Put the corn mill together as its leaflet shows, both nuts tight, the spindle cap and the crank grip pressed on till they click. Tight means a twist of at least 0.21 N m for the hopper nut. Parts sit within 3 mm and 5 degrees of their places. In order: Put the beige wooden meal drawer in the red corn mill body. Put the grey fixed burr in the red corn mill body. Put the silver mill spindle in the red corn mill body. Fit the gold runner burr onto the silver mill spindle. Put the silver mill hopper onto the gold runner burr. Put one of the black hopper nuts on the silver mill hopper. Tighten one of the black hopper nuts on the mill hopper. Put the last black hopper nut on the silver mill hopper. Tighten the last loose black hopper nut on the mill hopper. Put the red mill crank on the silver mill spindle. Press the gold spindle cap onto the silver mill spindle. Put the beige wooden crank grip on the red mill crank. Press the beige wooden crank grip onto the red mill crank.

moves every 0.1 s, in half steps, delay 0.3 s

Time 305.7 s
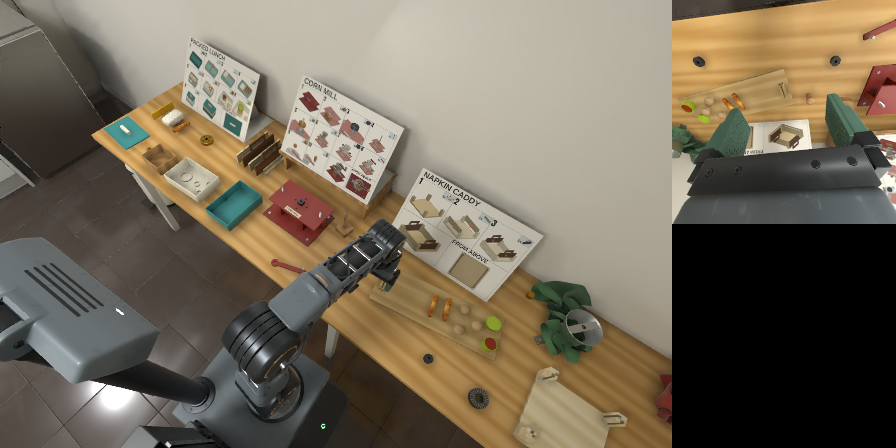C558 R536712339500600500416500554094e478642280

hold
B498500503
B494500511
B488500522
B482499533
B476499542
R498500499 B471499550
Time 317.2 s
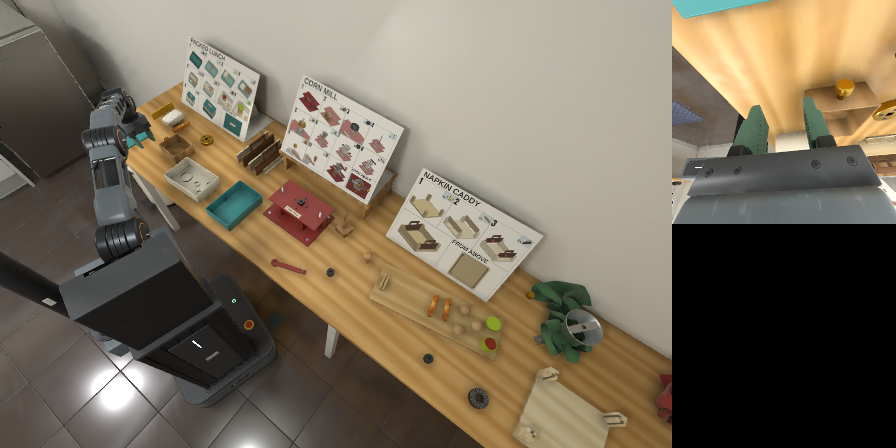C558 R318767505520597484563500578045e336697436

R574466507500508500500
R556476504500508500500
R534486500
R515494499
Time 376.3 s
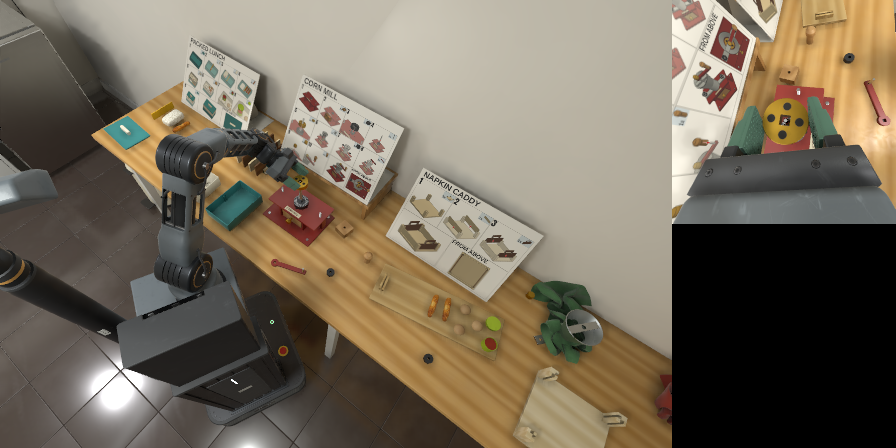C558 R483731433577556469462500407055e421652384

hold
R500512500
R500528500
R500546500
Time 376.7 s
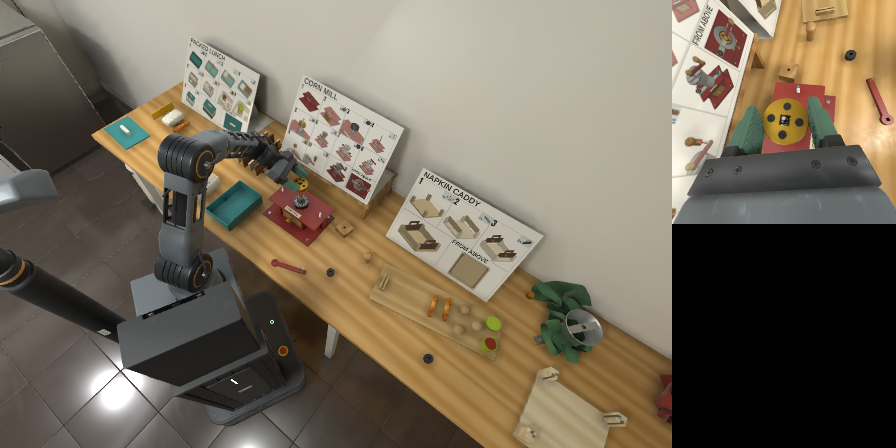C558 R483733432577556469463500407055e422653385

R500556500
R500560500
R500558500
R498542499
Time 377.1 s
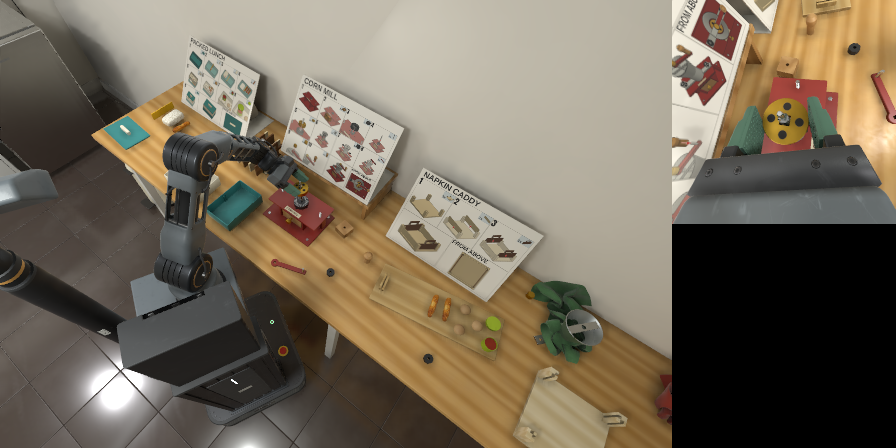C558 R483741432577556469463500407055e423655388

R498526499
hold
R500502500
hold
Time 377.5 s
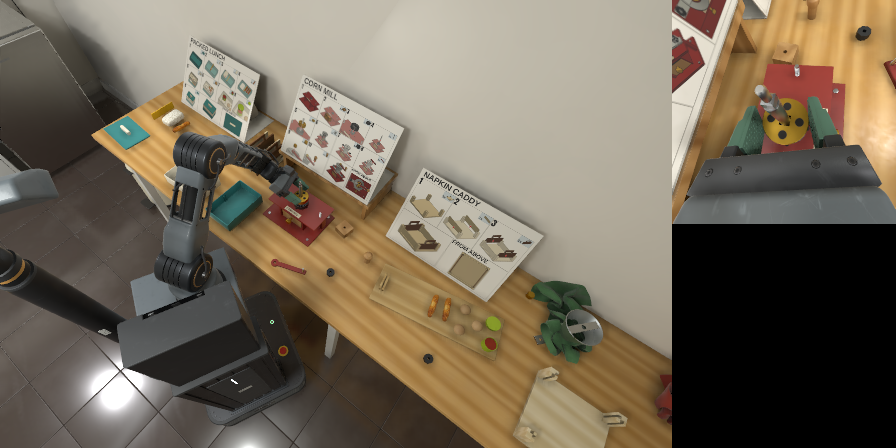C558 R483752432577556469463500407055e425661394

hold
R500502500
R500508500
R499510502
R499508502
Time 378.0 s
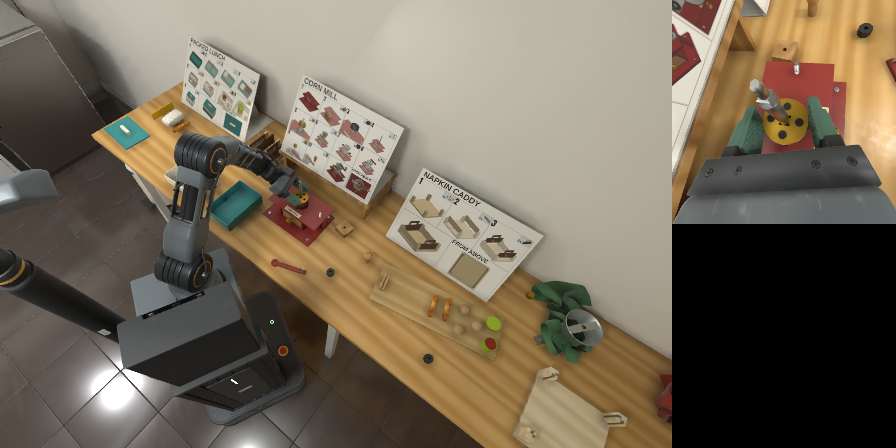C558 R483753432577556469463500407055e426661395

hold
R500500500
hold
hold
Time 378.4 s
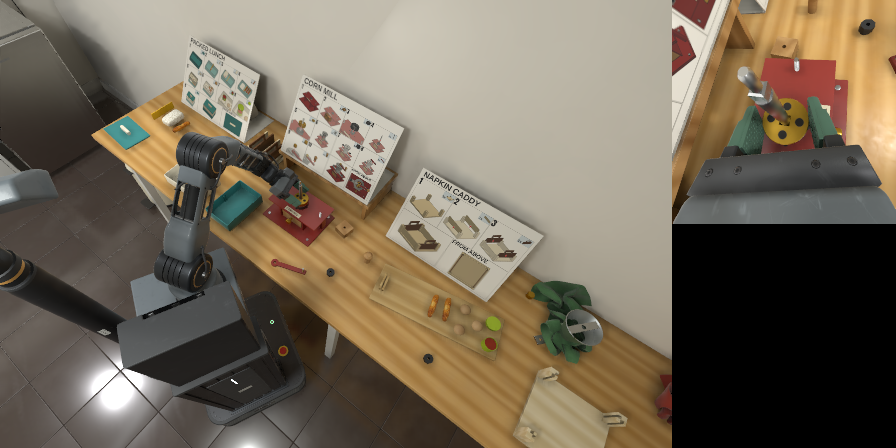C558 R483755432577556469463500407055e426662396

R500500500500500500517
hold
hold
hold
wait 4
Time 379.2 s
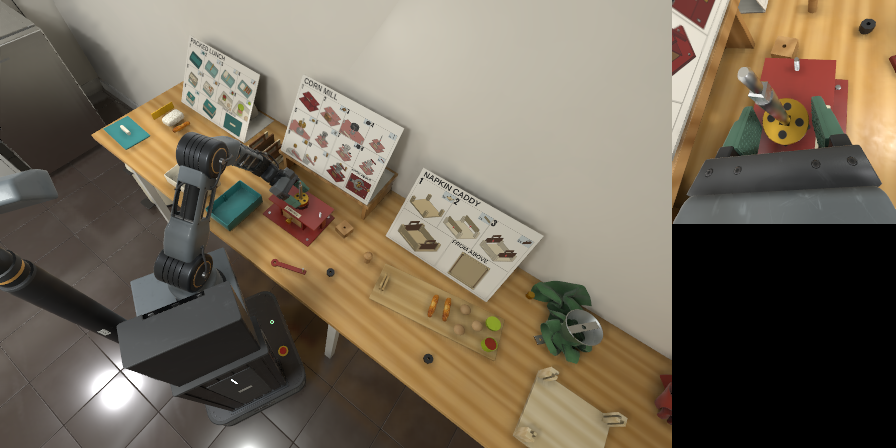C558 R483755432576557469463500407067e426662396

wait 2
R488492504
R476480508
R463464514
R458450516500500500473
R468434511502502501500
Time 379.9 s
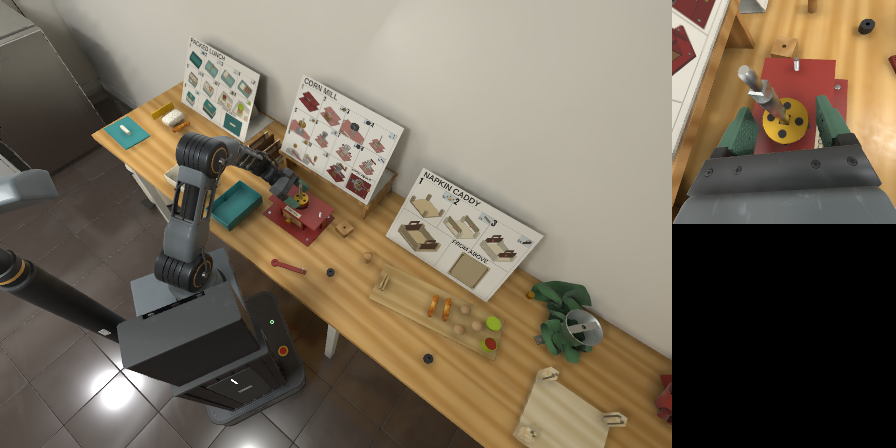C558 R482754433577556469463500407072e425662396

R490424503505504498500
R516428491512514492500
R537438482521524484500
R550446474527530478500
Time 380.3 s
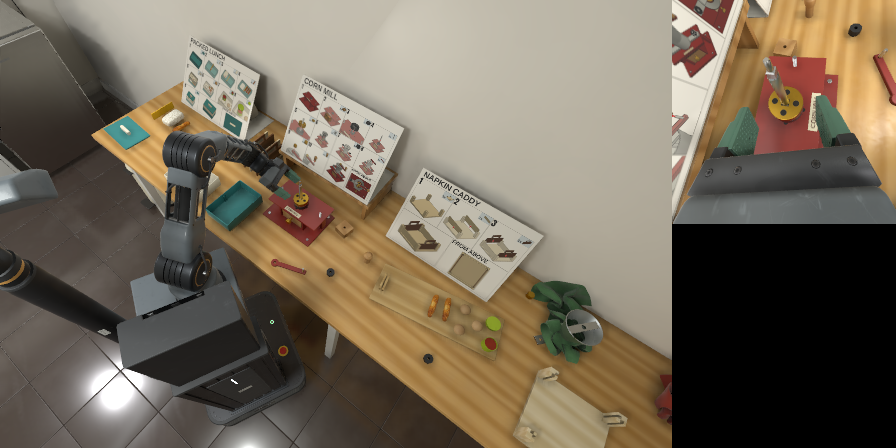C558 R474744436576557469462501407069e420657392

R555448467533536476500
R556452466536538473500
R558456466534536472500
R556468470535534475500
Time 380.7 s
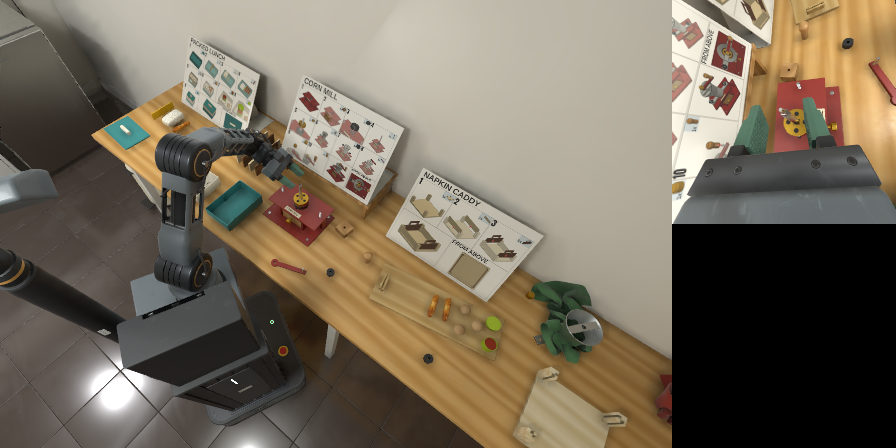C558 R481729432577553465449518416045e421653385

R557484479537534476500
R559506490539534476500
R562522500542532480500
R564536507543532482500
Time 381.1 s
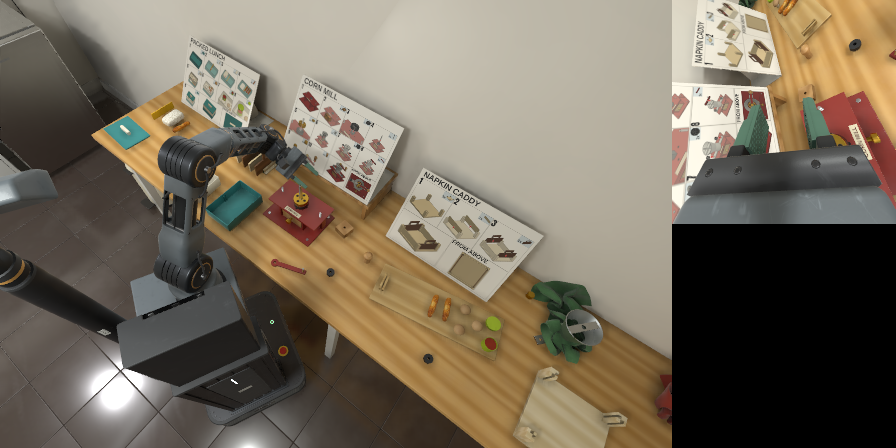C558 R494720425576549458436550442045e424652381

R561544508545532483500
R555542506545532483500
R548532499545532483500
R537518493544532485500
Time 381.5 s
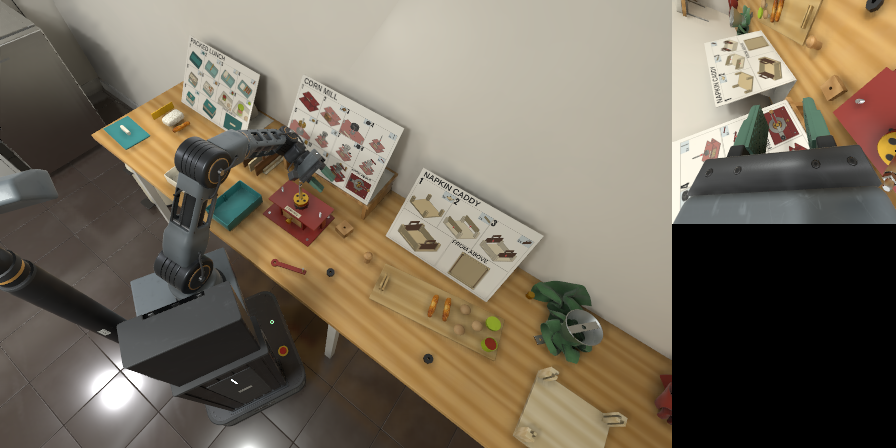C558 R507724424573551454435573479045e432656385

R528506487544532487500
R523500485542532486500
R519500484539530487500
R511518487530524490500
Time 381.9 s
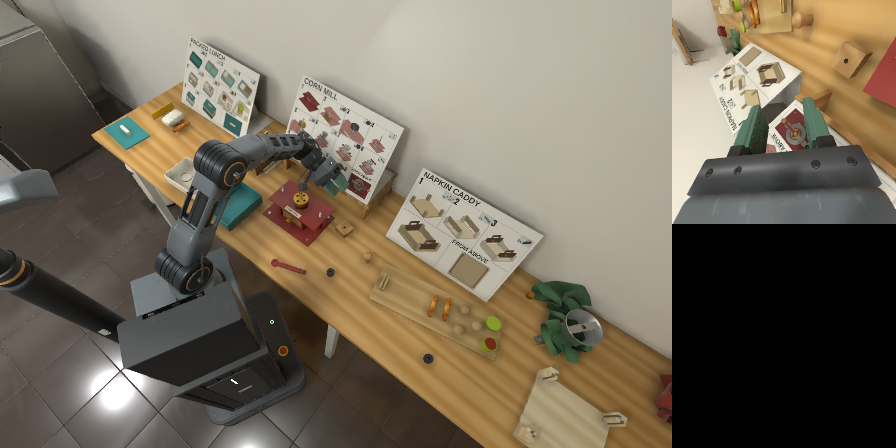C558 R518731424568558455445581521045e439661387

R507538492517514494500
R503544497507506498500
R501536498
R501520498500500500500
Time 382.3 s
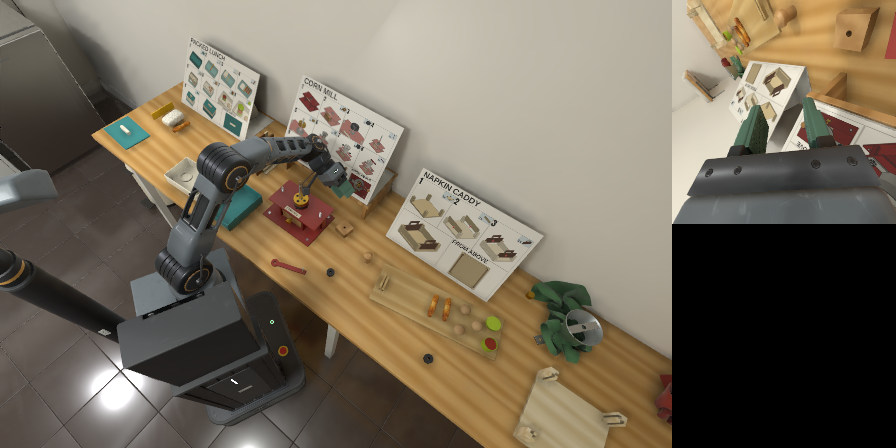C558 R522733420564564457461575554045e441661385

hold
hold
hold
B498500502
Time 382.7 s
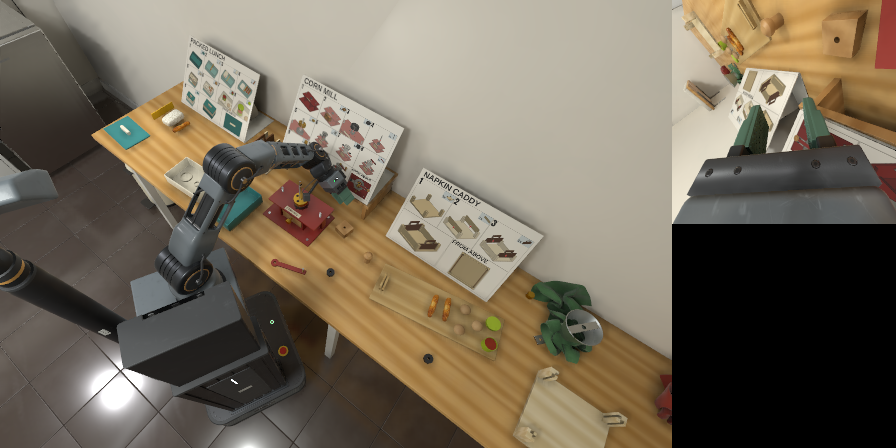C558 R523740420563565457464573558045e444664387

B492500508
B483500517
B474499527
R498500499 B466499536
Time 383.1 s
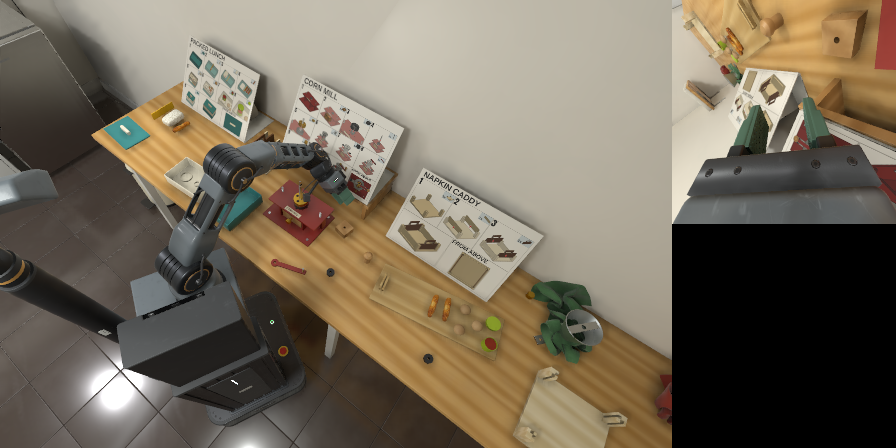C558 R523740420563565458464573557045e444664387

R497500501 B459498541
B451498547
B445497553
B440497557
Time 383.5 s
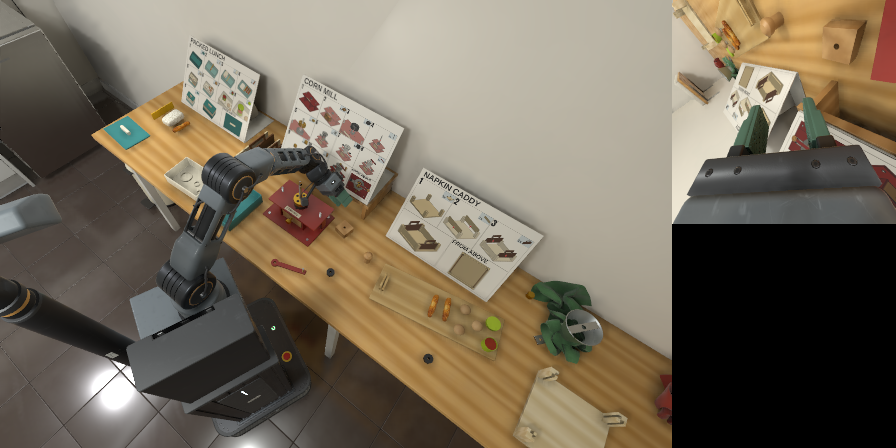C558 R520740418567565463459573554045e444664379

R499500502 B436496561
B433496563
B431496565
B431496565
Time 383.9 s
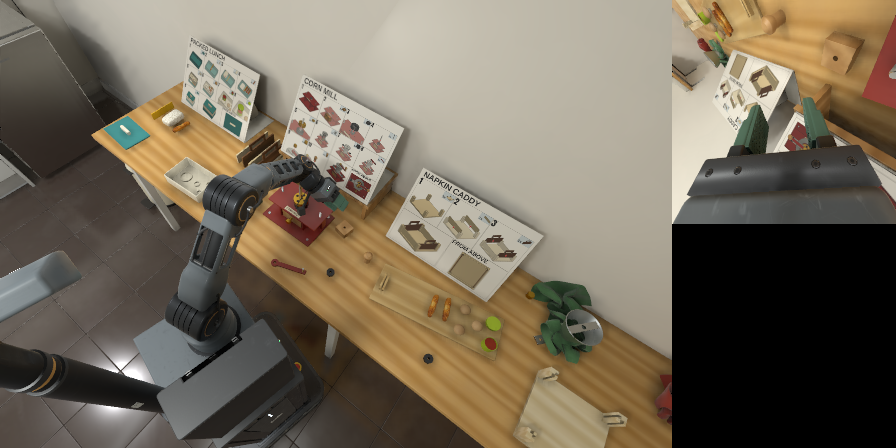C558 R517740413572565475450573546045e448664363

B432495565
B434496563
B437496558
B442497554
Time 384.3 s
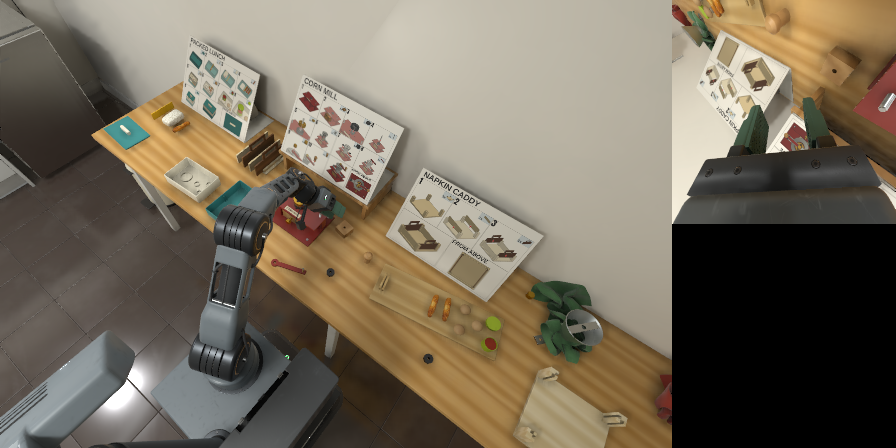C558 R515740406575565490442573536045e457664344

B446497551
B452497544
B459498538
B468498528
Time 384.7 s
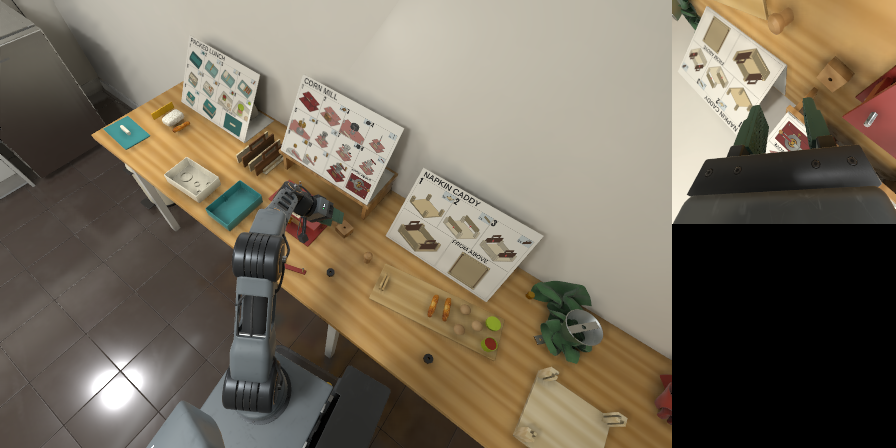C558 R514740400576565504436573524045e469664328

R499500502 B477499521
B485499513
R502500501 B493499505
B495499500
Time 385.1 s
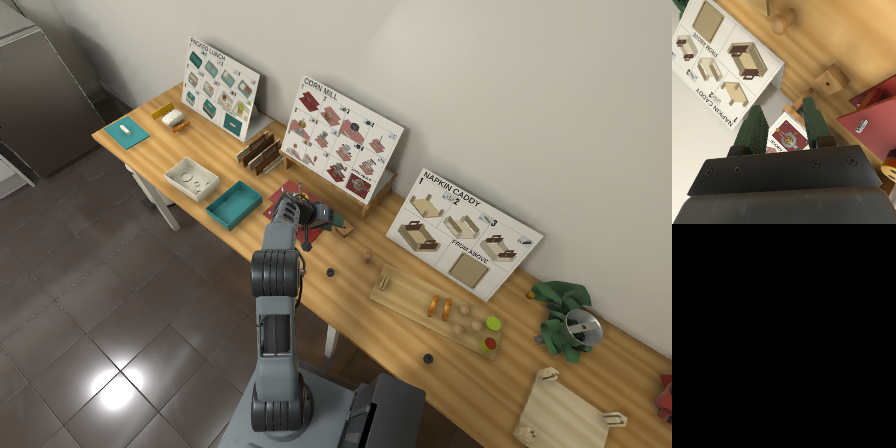C558 R513740396575565512434573517045e478664318

B489499496
R501500498 B479499491
B470500484
B462500477
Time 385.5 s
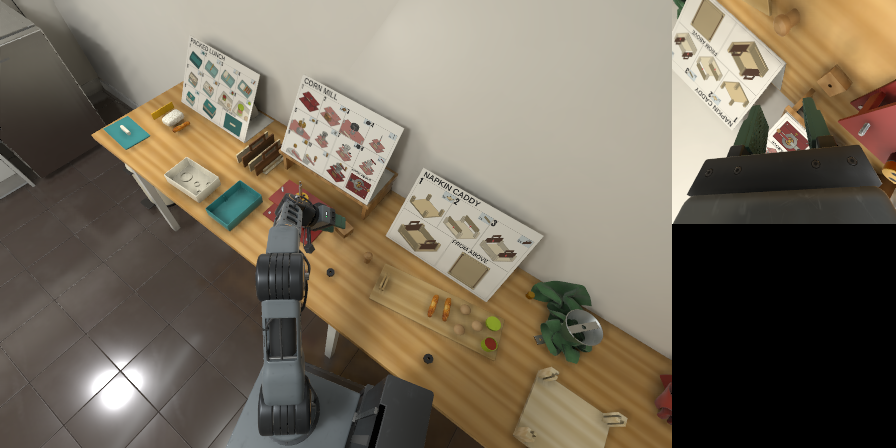C558 R516740395575565513434573516045e481664317

R504500500 B454501474
B447501470
B442502468
B438502467
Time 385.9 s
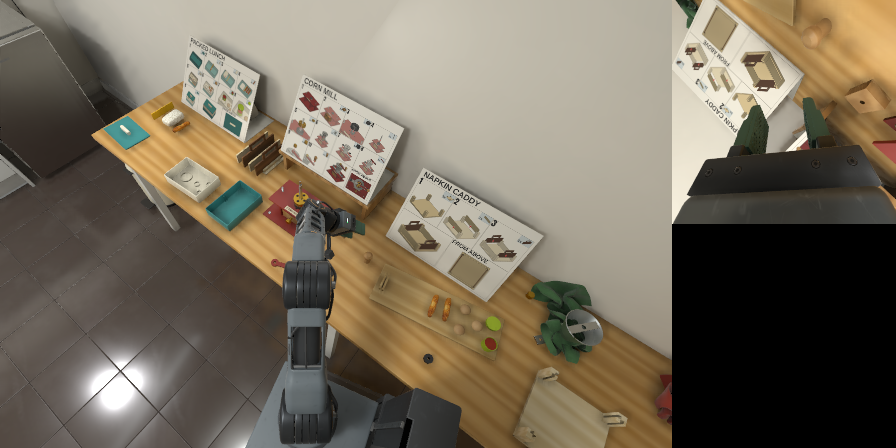C558 R531740390576565511435573518045e494664312

B435502466
B432503466
B431503465
B432503467
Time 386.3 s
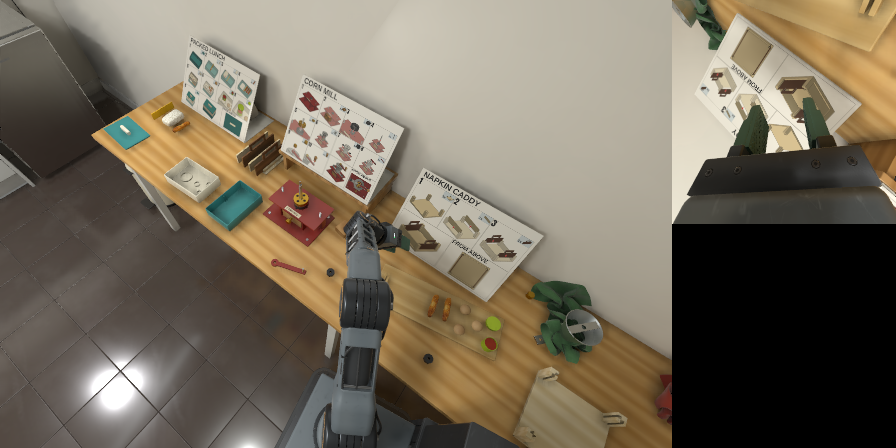C558 R571740375576565503437573525045e523664303

B434503469
B438503471
B442502474
B447502477
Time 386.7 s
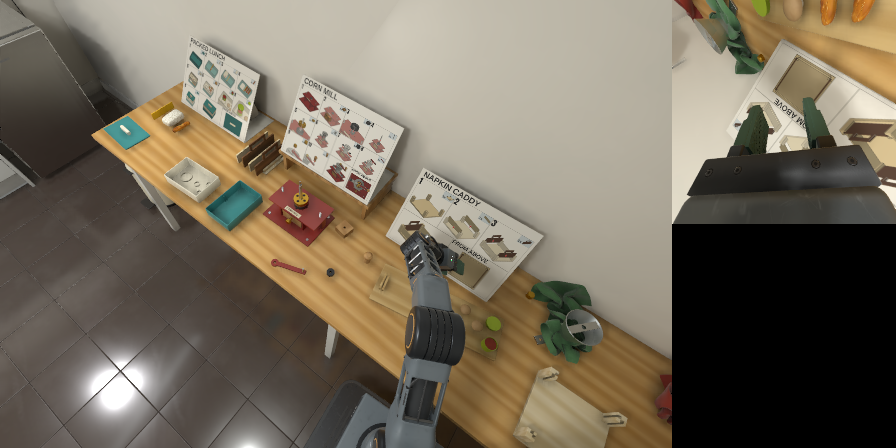C558 R606740358576565496439573530045e555664289

B455502480
B462502484
R495500502 B469501489
B478501493
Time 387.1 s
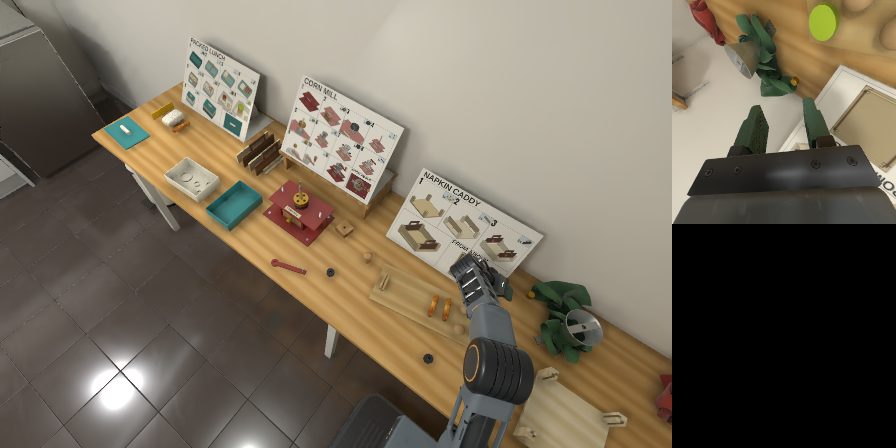C558 R641740336575565489442573536045e581664274

R497500501 B488501496
hold
hold
hold
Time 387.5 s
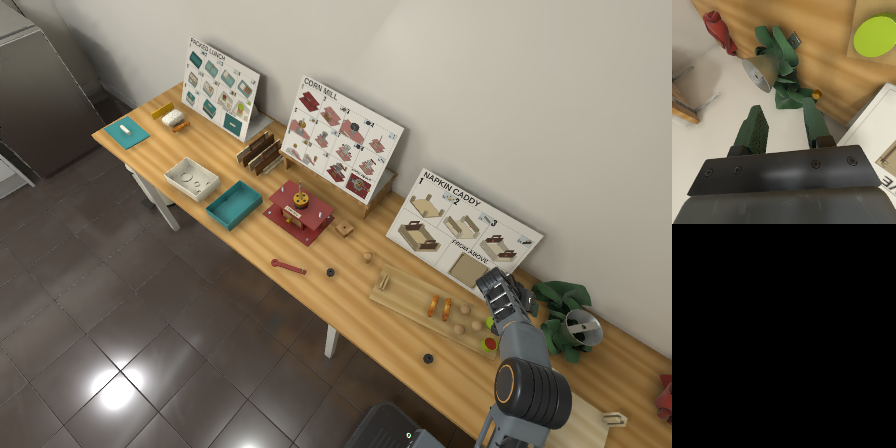C558 R654740327575565487443573538045e595664265

hold
B500500500
hold
hold
hold
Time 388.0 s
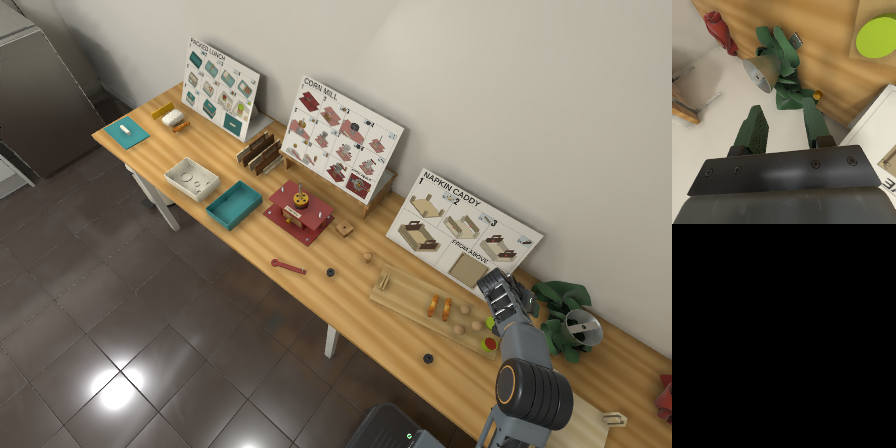C558 R655740326575565487443573538045e595663264

hold
R514502508507506498482
R534506517516514497500
R562514528527526497500
R584518532536536495500
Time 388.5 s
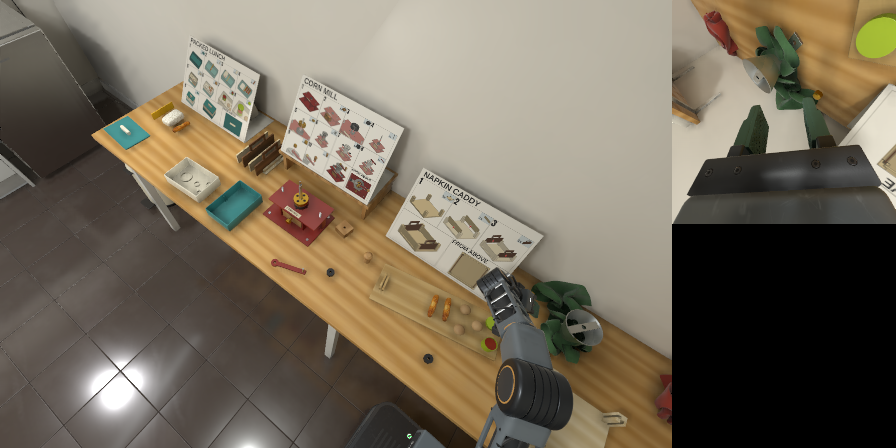C558 R655740326575565487444573539045e595664264

R598522529541540492500
R603526522542542490500
R602526513542542490500
R599524505540538490500
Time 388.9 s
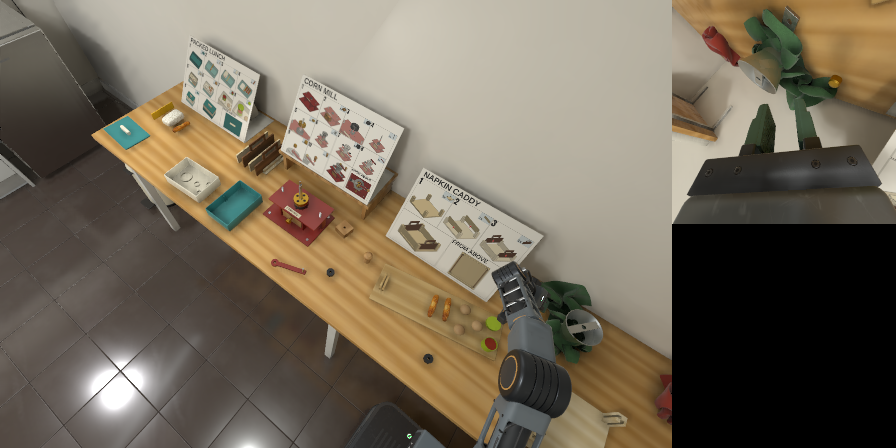C558 R670744332574565485458563565027e602671269

R575518499531528491500
R548512497522518493500
R522506500
R507502498503502499500
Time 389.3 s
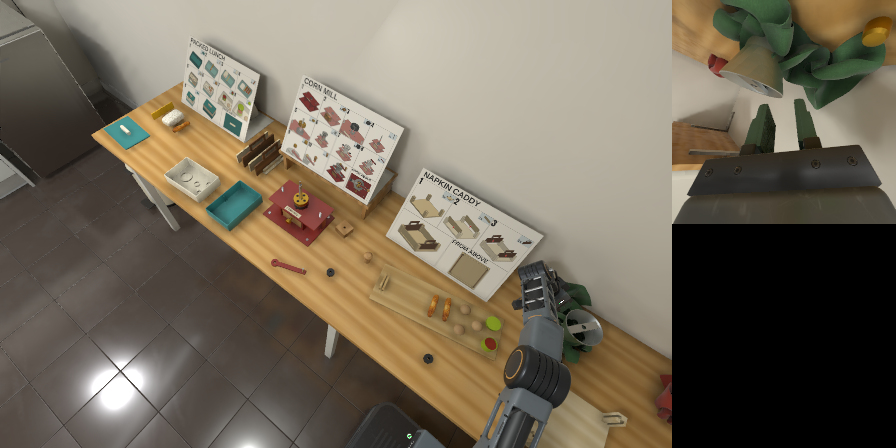C558 R691749334573565482485542590027e614687274

hold
hold
hold
hold
hold
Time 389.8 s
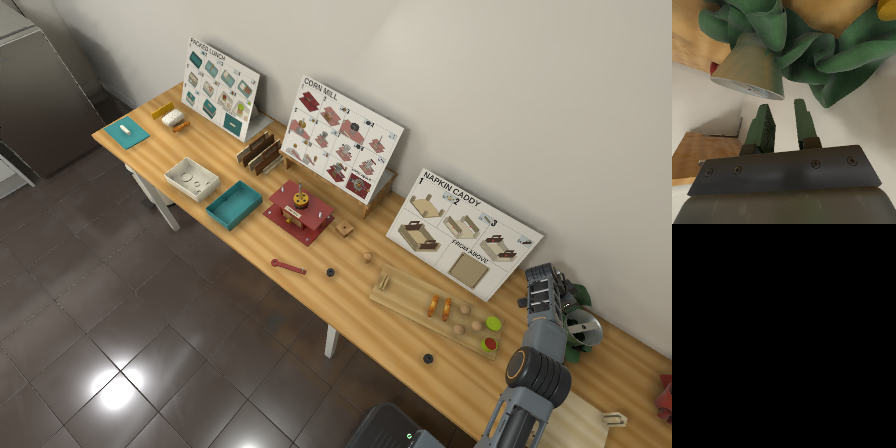C558 R696750334574565482491536593027e617691274

R514500497
R529504492
R534514489
R533520491
R535526492
R534528494
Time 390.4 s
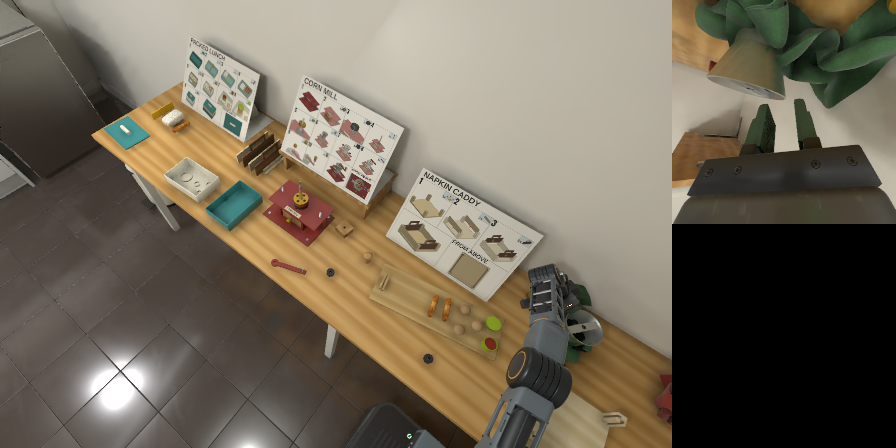C558 R698751334574565482491536593027e619693274

R528526494
R524520494
R514512497
hold
